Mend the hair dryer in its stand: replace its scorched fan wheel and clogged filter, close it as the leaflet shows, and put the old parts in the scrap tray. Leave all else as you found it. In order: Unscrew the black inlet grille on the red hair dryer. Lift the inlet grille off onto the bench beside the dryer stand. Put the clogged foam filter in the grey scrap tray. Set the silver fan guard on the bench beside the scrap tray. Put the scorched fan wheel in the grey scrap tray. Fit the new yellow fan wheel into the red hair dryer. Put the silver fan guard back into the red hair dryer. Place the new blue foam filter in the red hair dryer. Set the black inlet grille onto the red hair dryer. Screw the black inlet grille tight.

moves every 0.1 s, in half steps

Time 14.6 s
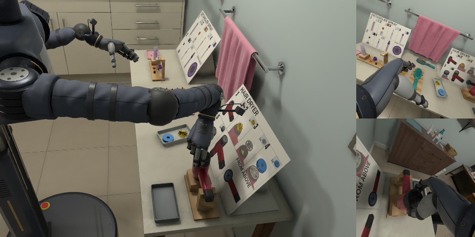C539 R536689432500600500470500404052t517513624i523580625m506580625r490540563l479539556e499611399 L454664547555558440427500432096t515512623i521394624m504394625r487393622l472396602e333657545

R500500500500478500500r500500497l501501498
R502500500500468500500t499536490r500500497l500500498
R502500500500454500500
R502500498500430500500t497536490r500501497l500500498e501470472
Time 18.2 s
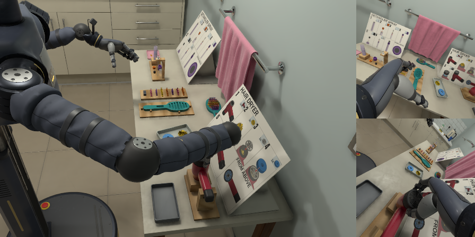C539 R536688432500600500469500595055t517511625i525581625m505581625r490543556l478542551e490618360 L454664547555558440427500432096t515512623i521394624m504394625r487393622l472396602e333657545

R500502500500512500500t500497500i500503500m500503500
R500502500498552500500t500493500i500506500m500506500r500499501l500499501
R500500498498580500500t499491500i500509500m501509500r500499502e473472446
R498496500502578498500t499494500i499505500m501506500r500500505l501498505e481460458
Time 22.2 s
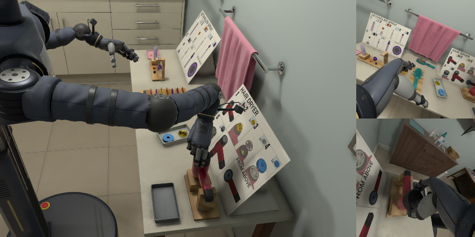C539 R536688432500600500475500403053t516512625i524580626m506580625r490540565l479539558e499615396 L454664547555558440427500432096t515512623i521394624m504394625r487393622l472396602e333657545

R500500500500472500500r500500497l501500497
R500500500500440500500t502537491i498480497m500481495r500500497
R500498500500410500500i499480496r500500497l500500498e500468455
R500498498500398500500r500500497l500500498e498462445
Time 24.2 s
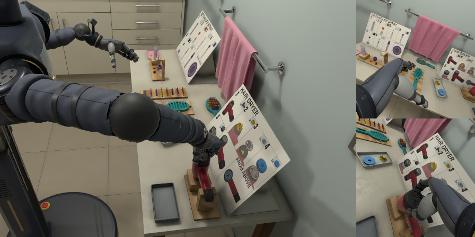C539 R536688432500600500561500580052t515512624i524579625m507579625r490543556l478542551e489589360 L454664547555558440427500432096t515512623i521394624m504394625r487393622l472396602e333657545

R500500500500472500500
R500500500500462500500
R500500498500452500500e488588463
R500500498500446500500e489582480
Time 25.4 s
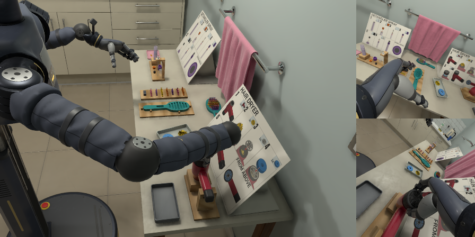C539 R536688432500600500471500596052t516512624i524579625m506579625r490543556l478542551e490618360 L454664547555558440427500432096t515512623i521394624m504394625r487393622l472396602e333657545

R500500500500496500500t501512499i499494500m500494499
R500500500500496500500t500499500i500501500m500501500
R500500500500504500500t500498500i500502500m500502500
R500500498498538500500t499498500i500503500m500503500
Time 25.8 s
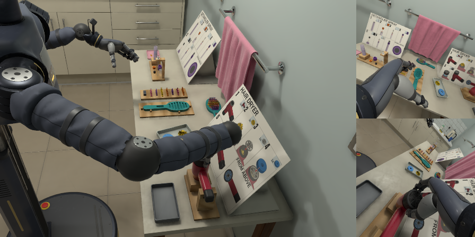C539 R536688432500600500470500595056t517510624i524581626m506580625r490543556l478542551e490618360 L454664547555558440427500432096t515512623i521394624m504394625r487393622l472396602e333657545

R500500498498574500500t500497500i500504500m500504500
R498498500500580498500t500490500i500510500m500510500r500499502l500499501e476468451
R498498500502570498500t499493500i500507500m500508500r500498506l501498505e485458469
R500498502500562500500t499497500i500503500m501504500r500498504l501498504e495452485
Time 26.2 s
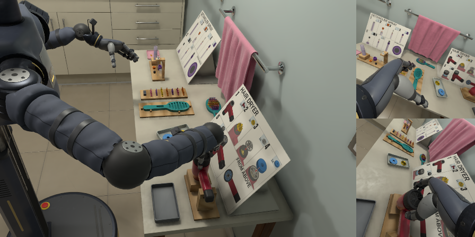C539 R536688432500600499523500597073t516502625i524590626m506589626r490542558l478541552e486611351 L454663546555558440427500432096t515512623i521394624m504394625r487393622l472396602e333657545

R500500502500556500500t499501500r500499506l501499506
R498500502500552500500t499502500r500499505
R498498500502552500500r500499505l500500504e497494491
R498500500502552500500r500500502e495514493 Le496496497
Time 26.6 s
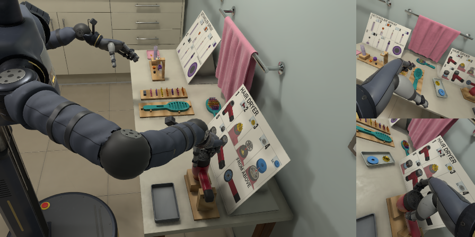C539 R536688432500600499556501583072t515503625i524590626m507590626r490540564l479539558e485605350 L454664547555558440427500432096t515512623i521394624m504394625r487393622l472396602e333657545

R500502498500558500500r500500501
R502500500500566500500
R502498502500574500500
R502498500498584500500
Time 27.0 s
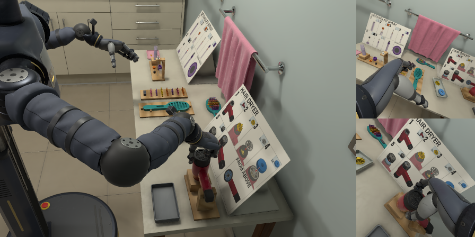C539 R536688432499600500590501543071t515503625i524590626m507590626r490540566l478539560e486610351 L454664547555558440427500432096t515512623i521394624m504394625r487393622l472396602e333657545

R502500500498594500500e529520552
R502500500500598500500e535516567
R500500502500598500500e535518575
R500502500498598500500e532522581
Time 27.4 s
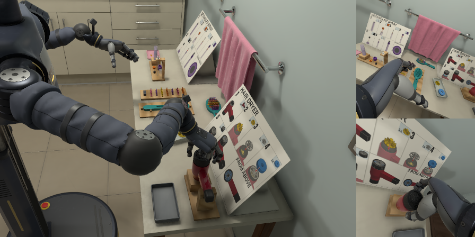C539 R536688432500600501598501481071t515503625i524590626m507590626r490540566l478539560e492614363 L454664547555558440427500432096t515512623i521394624m504394625r487393622l472396602e333657545

R500500500498598502500e526524582
R498500500498598502500e520524581
R498502500498598502500e514526578
R498502502500600502500e509528573
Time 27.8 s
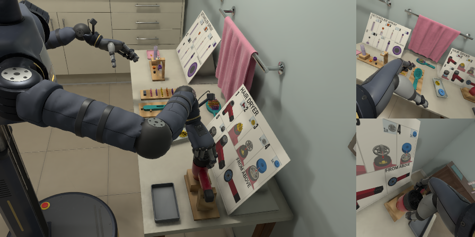C539 R536688432501600501560500420071t515503625i524590626m507590626r490540566l478539560e496620380 L454664547555558440427500432096t515512623i521394624m504394625r487393622l472396602e333657545

R498502502500600502500e508512569
R498502500500598502500e510484567
R500500500498586502500e510468559
R502496500500552500500e506478534
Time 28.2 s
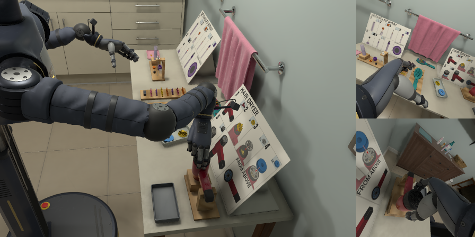C539 R536688432500600500482500402071t515503625i524590626m507590626r490540566l478539560e498618394 L454664547555558440427500432096t515512623i521394624m504394625r487393622l472396602e333657545

Re502492511
hold
hold
hold
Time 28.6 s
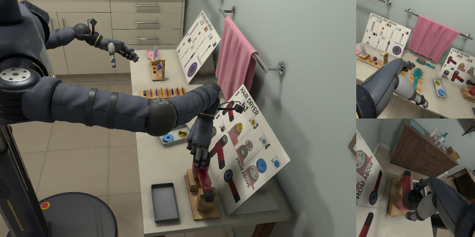C539 R536688432500600500475500403071t515503625i524590626m507590626r490540566l478539560e498617395 L454664547555558440427500432096t515512623i521394624m504394625r487393622l472396602e333657545

Ri500501500m500499500
R500500500500498500500t500504500i500497500m500495500
R498500500500496500500
R500500500500500500500t500504500i500497500m500495500
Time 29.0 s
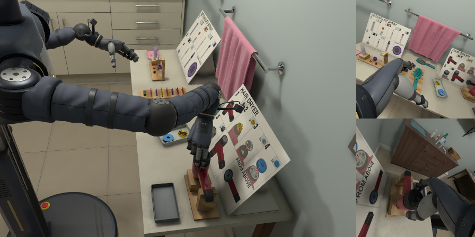C539 R536688432500600500476500403067t515505625i524588626m507587626r490540566l478539560e498617395 L454664547555558440427500432096t515512623i521394624m504394625r487393622l472396602e333657545

Rt500504500i500496500m500495500e501492504
Rt500504500m500495500
R500498500500498500500t500504500i500496500m500495500e502488502
R500500500500496500500t500504500i500496500m500500499e502488502
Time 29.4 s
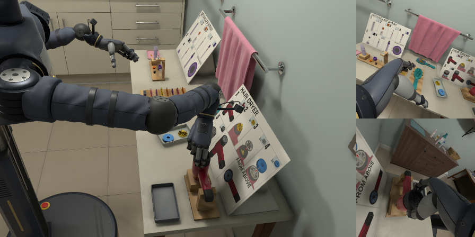C539 R536688432500600500476500403057t515510625i524584626m507582626r490540566l478539560e499615396 L454664547555558440427500432096t515512623i521394624m504394625r487393622l472396602e333657545

R500500500500494500500t500499500i500496500
R500500500500492500500i500496500
R500500500500490500500t500507500i500497500m500495500
R500498500500484500500t501522497i499491498m500489498r500500497l501500498
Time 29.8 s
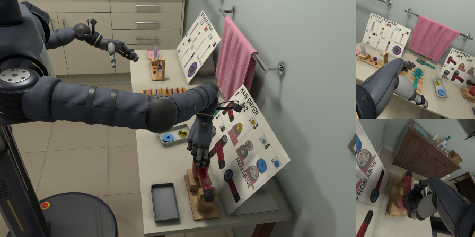C539 R536688432500600500482500402056t515511625i524581626m506582625r490540566l478539560e499614395 L454664547555558440427500432096t515512623i521394624m504394625r487393622l472396602e333657545

R500498500500472500500t502534492i499484497m499484496
R500498500500442500500t502536491i499482497m499483495r500500497l501500497
R500498500500414500500t502536490i498480497m499480495r500500497
R498498500500402500500m500480495l501500498e497466449
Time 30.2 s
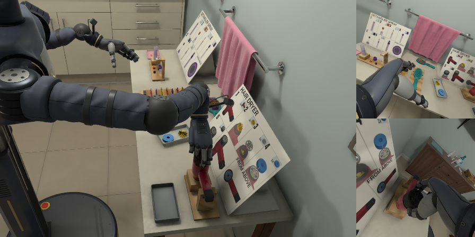C539 R536688432500600500524500403052t516514624i524580625m506581625r490540562l479540556e499611389 L454664547555558440427500432096t515512623i521394624m504394625r487393622l472396602e333657545

R498498500500400500500r500500497l500500498e493472438
R500498500500400500500l500500498e487480428
R500498500500400500500r500501497l500500498e483480424
R500500500502400500500e477478423
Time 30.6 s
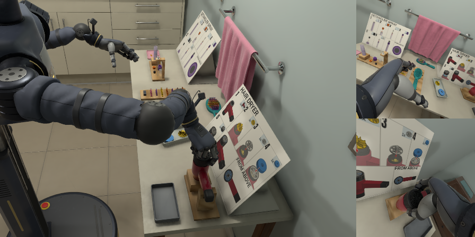C539 R536688432500600500584500447052t516513624i523580625m506580625r490540559l479540554e496606375 L454664547555558440427500432096t515512623i521394624m504394625r487393622l472396602e333656545

R498500498502400500500r500501498l500501498e472480420
R498498498500400500500e468484421
R500500500500402500500e468484431
R500500500502404500500r500501499l500501499e471482446
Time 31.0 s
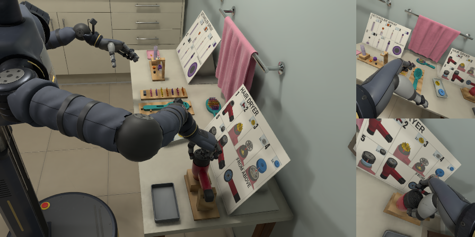C539 R536688432500600499598500520052t516513624i523580625m506580625r490541557l478541552e490602359 L454664547555558440427500432096t515512623i521394624m504394625r487393622l472396602e333657545

R498500498502408502500e480472466
R500500498502430500500e490468488
R502500498502454500500r499501499e499472504
R502500500502466500500e504472513
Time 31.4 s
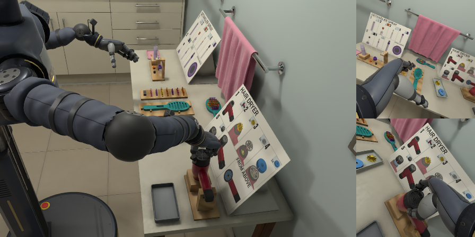C539 R535687432500600500573500568052t515513624i524580625m506580625r490542556l478541551e488596355 L454664547555558440427500432096t515512623i521394624m504394625r487393622l472396602e333657545

R502500500500468500500e505472517
R500500498500468500500e502488511
R502498498500466500500e497514493
R502498500500462500500e492550474
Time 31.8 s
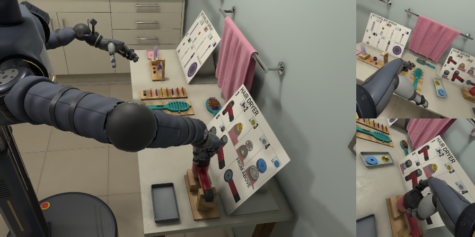C539 R536687432500600500557500582052t515513624i524580625m506580625r489543556l478542551e488593356 L454664547555558440427500432096t515512623i521394624m504394625r487393622l472396602e333658545

R500500500500458500500e490572468
R500500498500454500500e492570476
R500500498500454500500e496564491 Le501498496
R500500500500444500500e499564504
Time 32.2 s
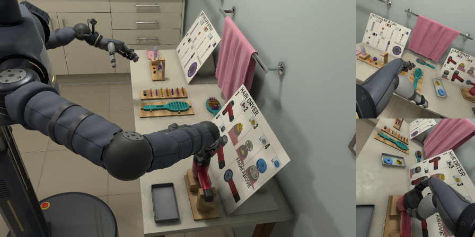C539 R536687432500600500524500597052t515513624i524580625m506580625r489543556l478542551e486608352 L454664546555558440427500432096t515512623i521394624m504394625r487393622l472396602e333657545

R500500500500426500500e511558526
R500500500502424500500
R502500502502454500500
hold
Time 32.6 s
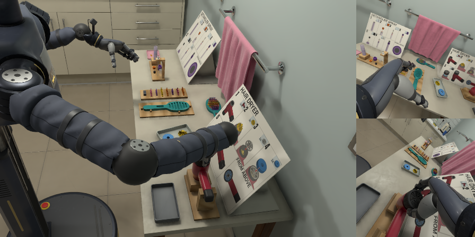C539 R536687432499600501478499598052t515513624i524579625m506580625r489543556l478542551e489617358 L454664547555558440427500432096t515512623i521394624m504394625r487393622l472396602e333658545

R498498500
hold
Rt501537491
hold
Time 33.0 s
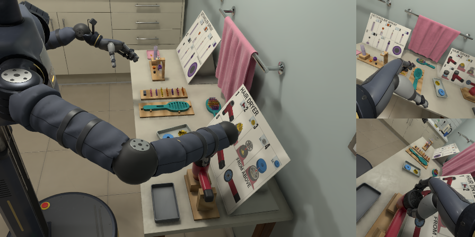C539 R536687432500600500477500597052t515513624i524579625m506580625r489543556l478542551e489617358 L454664547555558440427500432096t515512623i521394624m504394625r487393622l472396602e333658545

R502496500
R500490500
R500482500
R500482500
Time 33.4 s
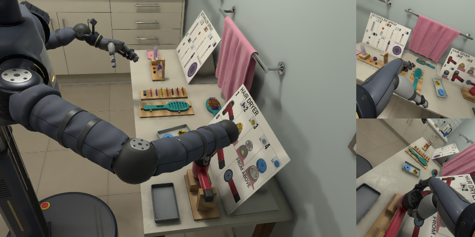C539 R536686432500600500478500597052t513513624i524579625m506580625r489543556l478542551e489616358 L454664547555558440427500432096t515512623i521394624m504394625r487393622l472396602e333658545

R500488500t504537491i499482497
hold
hold
R498480500
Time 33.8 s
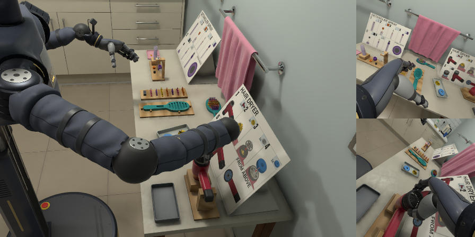C539 R536684432500600500478500597052t513513624i524579625m506580625r489543556l478542551e489616357 L454664547555558440427500432096t515512623i521394624m504394625r487393622l472396602e333658545

R497458504500502500500t505533492i498485497m499483495
R491444515500514500500t504530494i498486498m500485496
R483444527498526500500t504528495i498487498m500486497e493460482
R474464540500532500500t503526495i498488498m500487497 Le498494502
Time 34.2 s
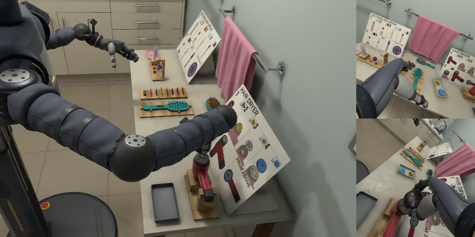C539 R534673435500600500488500599052t515512624i524579625m507580625r489543556l478542551e488610355 L454664547555558440427500432096t515512623i521394624m504394625r487393622l472396602e333658545

R468494551500532500500
R466526553500534500500t502525496i499489498m500488497
R469550549500536500500t501524496
R474566540500536500500t501523497i499489499
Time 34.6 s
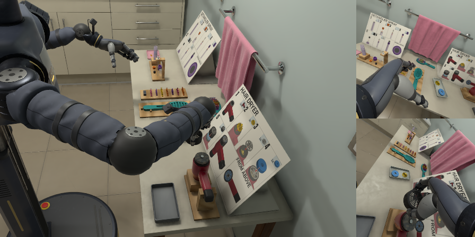C539 R527677446500600499514501599052t516512624i524579625m507580625r489543556l478542551e489607356 L454664547555558440427500432096t515512623i521394624m504394625r487393622l472396602e333657545

R478572533500536500500
R484576523500538500500
R486578520502538500500
R489580514502536500500
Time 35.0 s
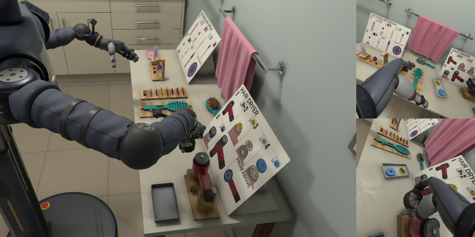C539 R523694452499600500540501591053t516512625i524579625m507580625r489543556l478542551e492610362 L454664547555558440427500432096t515512623i521394624m504394625r487393622l472396602e333657545

R492580511500538498500
R497580508500538498500
R499580504500536498500
R500572502500528498500
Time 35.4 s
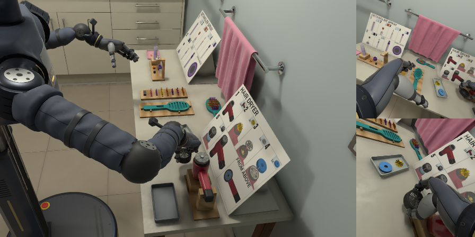C539 R522712454499600500563500577053t516512625i524579625m507580625r489543556l478542551e490627365 L454664547555558440427500432096t515512623i521394624m504394625r487393622l472396602e333657545

R500560500500520500500
R502544498
R500530498
R500514500
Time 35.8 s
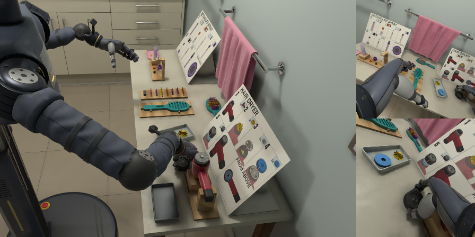C539 R522721454499600500570501572053t516512625i524579625m507580625r489543556l478542551e488635367 L454664547555558440427500432096t515512623i521394624m504394625r487393622l472396602e333657545

R500504500
hold
Rt501523496i499490499m499489498
Rt500517498i499493499m500492499
R500502500500502500500t500506500i500498500m500497500
R500500498500504500500t500499500i500501500m500501500e502498502
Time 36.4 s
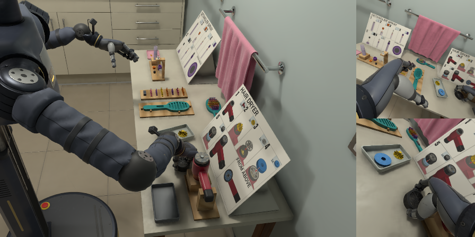C539 R522722454500600500570500571053t515512625i524579625m507580625r489543556l478542551e488636367 L454664547555558440427500432096t515512623i521394624m504394625r487393622l472396602e333657545

R500500498500506500500t500498500i500502500m500502500
Rt500497500i500503500m500503500
R500498500500504500500t500496500i500504500m500504500
R500492500500504500500t500495500i500507500m500506500r500500503l500499501
